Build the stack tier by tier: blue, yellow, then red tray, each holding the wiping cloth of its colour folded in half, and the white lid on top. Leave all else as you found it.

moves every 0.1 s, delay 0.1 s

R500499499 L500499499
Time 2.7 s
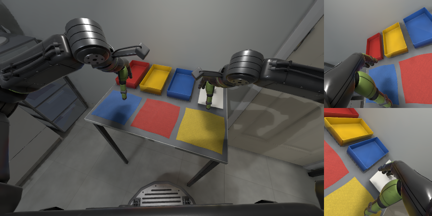C550 R544589340500600500497500600096t515488623i521606624m504606625r487607622l472604602e616546286 L466574339500600500503500400096t515512623i521394624m504394625r487393622l472396602e397551296

B503503495
B512510484
B523519469
B534527455
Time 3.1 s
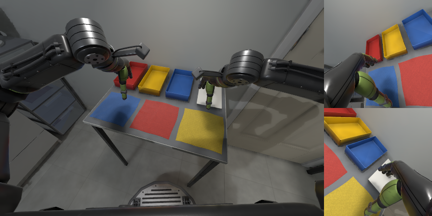C550 R543589340500600500497500600096t515488623i521606624m504606625r487607622l472604602e615546288 L466574339500600500503500400096t515512623i521394624m504394625r487393622l472396602e396551295

B542533445
B546536439
B546536439
B543533443
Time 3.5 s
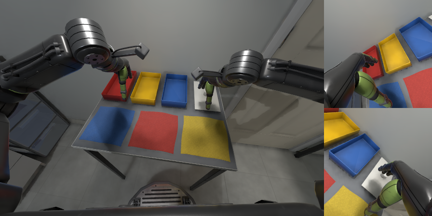C550 R544589340500600500497500600096t515488623i521606624m504606625r487607622l472604602e617546287 L467574339500600500503500400096t515512623i521394624m504394625r487393622l472396602e398551291

B536528452
B526521464
B515512479
L502497496
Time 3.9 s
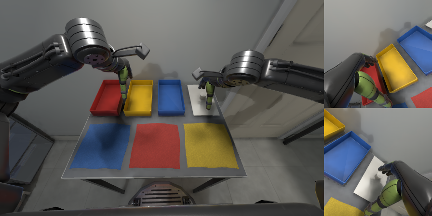C551 R544589339500600500497500600096t515488623i521606624m504606625r487607622l472604602e617546285 L467575338500600499503499400096t515512623i521394624m504394625r487393622l472396602e398551293

hold
hold
hold
hold
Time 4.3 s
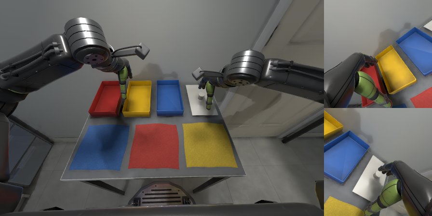C550 R544589339500600500497500600096t515488623i521606624m504606625r487607622l472604602e616546286 L466574338500600500503500400096t515512623i521394624m504394625r487393622l472396602e396551297

hold
hold
hold
R496498494500498500500t500504501i500496501m500495500r500495500l500497502 L498499498500502500500t500496501i500504501m500505500r500505500l500503502
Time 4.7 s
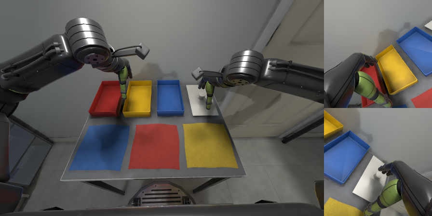C550 R544589340500600500497500600096t515488623i521606624m504606625r487607622l472604602e616546286 L466574339500600500503500400096t515512623i521394624m504394625r487393622l472396602e397551296

R491498490500495500500t500511501i500488501m500488500r500488500l500491505 L495499498500505500500t500489501i500512501m500512500r500512500l500509505
R485499484501492500500i500486501m500488500r500488500 L492500496501508500500i500514501m500512500r500512500
R480500478501490499500t500513500i500488500m500488500r500488500l501491504 L490500494501510500500t500487500i500512500m500512500r500512500l501509504
R477499474501488499500t500512500i500489500m500488500r500488500l501491503 L489500494500512500500t500488500i500511500m500512500r500512500l501510503
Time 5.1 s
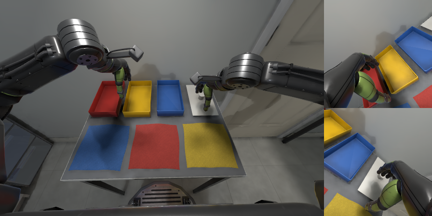C550 R540589336500600500491500600082t515497624i521594626m504596625r488596622l472597606e616546286 L465574338500600500496500400083t515503624i521406626m504404625r488404622l472403606e394552294

R475499474500487500500t500504500i500499500m500499500r500493500l501494502 L488500494500513501500t500496500i500501500m500501500r500507500l501506502
R474500475500487500500t500515500i500492500m500496500r500494500l500494501 L488501494501513501500t500485500i500508500m500504500r500506500l500506501
R473501475500486500500t500504500i500499500m500499500 L489502494501513500500t500496500i500501500m500501500
R473501476501486500500t501515499i500492499m500494499r500498500 L489502493500513500500t501485499i500508499m500506499
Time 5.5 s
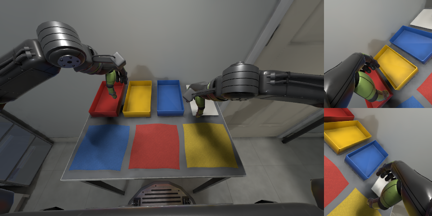C550 R530589325501600501472499596065t515508624i521587626m504589625r488586622l473588609e613546290 L460575336499600501478501402065t515492624i521413626m504411625r488414622l473412609e387553287

R473502477501487500500t500497500i500500499m500496500e485496514 L489502493500513500500t500503500i500500499m500504500
R473502479500487499500 L490503493501514500500
R473501480500487499500i500502500 L490503493501514500500i500498500
R472502481500486500500 L490504492500513501500
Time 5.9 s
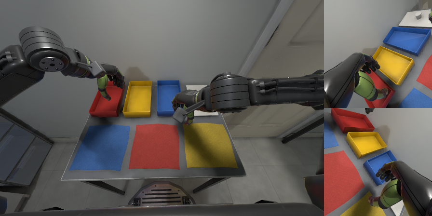C550 R517591315502600502451499587056t515512625i521583625m504583625r488584622l473586609e606545296 L455577333499600502456502410056t515488625i521417625m504417625r488416622l473414609e381555280

R472503483501486500500 L491504492500513501500
R472503483501487500500 L492505492501513500500
R471503483500487500500 L492505492501513500500
R470503483500487500500 L492505492500513500500
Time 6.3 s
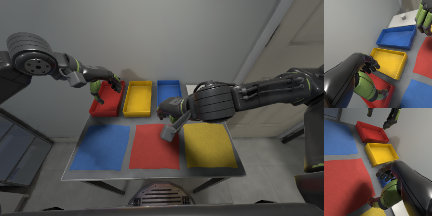C550 R506592308502600504436498577057t515511625i521583625m504583625r488584622l473586609e597546304 L451579330498600503441502419058t515490625i521417625m504417625r488416622l473414609e376557273

R471503484501487500500e472499514 L493504492500513500500
R472503484501487500500 L493505492501513501500
R473504485501486500500 L493506492501513501500
R473504485500486500500 L493507492500513500500
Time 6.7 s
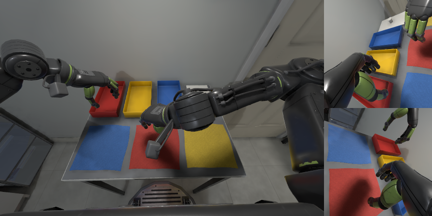C550 R492594301501600505421498561057t515510625i521583625m504583625r488584622l473586609e584546310 L447582327498600505425502434058t515490625i521417625m504417625r488416622l473414609e374558266

R472504486501487500500 L494507492500513500500
R471504485501487500500 L494508491501513501500
R471503486501487500500 L494508491501513501500
R471503487500487500500 L495508491500513500500
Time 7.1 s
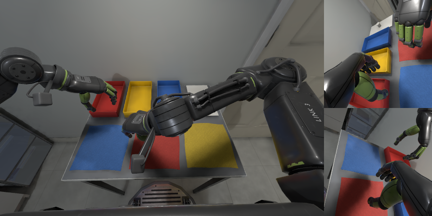C550 R479597295501600506410498544057t515510625i521583625m504583625r488584622l473586609e572548314 L444586324499600506413502450058t515490625i521417625m504417625r488416622l473414609e372558262

R470504487500487500500e471501504 L496509492500513500500
R470504487501486500500e471500503 L496510492500513501500e498502495
R470504488501487500500e471501502 L496510491501514501500
R470505489500489501500 L496510491501514501500
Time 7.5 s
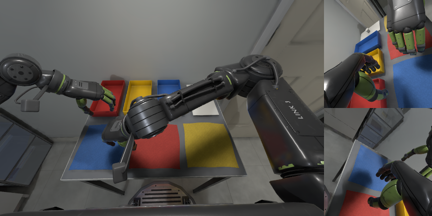C550 R466598290501600507403499525057t515510625i521583625m504583625r488584622l473586609e559548316 L442590320499600506405501469058t515490625i521417625m504417625r488416622l473414609e371559259

R469508490500490501500 L496513490500513501500
R468510492500491500500 L496514490500512500500
R467512494500493500500 L497516490500512500500
R468513496500493500500 L497522489500511501500
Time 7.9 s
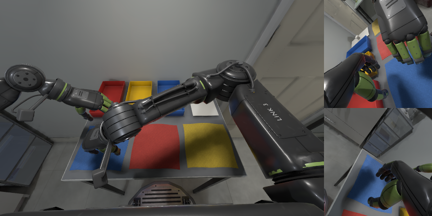C550 R451603286500600507401500511057t515510625i521583625m504583625r488584622l473586609e546551315 L440597317500600507401501488058t515490625i521417625m504417625r488416622l473414609e370560256

R471512498501494500500e474521494 L498527489500509501500
R478509498501495501500e480521494 L500524491500506501500
R486505498500497501500 L501517494500504500500
R494501499 L501507497
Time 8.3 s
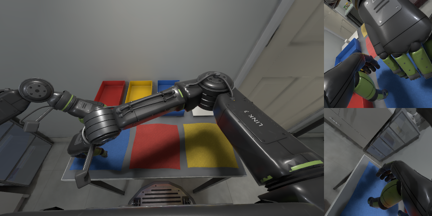C550 R440607285500600507400500502057t515510625i521583625m504583625r488584622l473586609e535558313 L439607313500600507400500500058t515490625i521417625m504417625r488416622l473414609e370562254

R499500499 L501502498500501500500
hold
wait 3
L501498499
R502498499 L501497499
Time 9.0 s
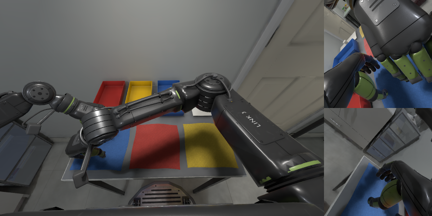C550 R439608285500600507400499502057t515510625i521583625m504583625r488584622l473586609e534558313 L439608312500600507400500501058t515490625i521417625m504417625r488416622l473414609e370562254

hold
hold
hold
R501503500 L502503499
R501508500500499500500 L502507499500500501500
